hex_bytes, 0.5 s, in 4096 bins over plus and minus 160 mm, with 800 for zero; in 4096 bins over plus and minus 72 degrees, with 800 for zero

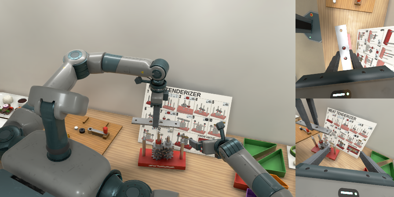R 270 941 1074, -14 54 83, 99 0 17, 128. L 60 932 1184, -1 100 0, 11 1 99, 39. Base. Camera 1169, 1 57 82, 100 -2 0

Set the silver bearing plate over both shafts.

8008008008008008000006CD7FD9117FA8097F1C55800800800
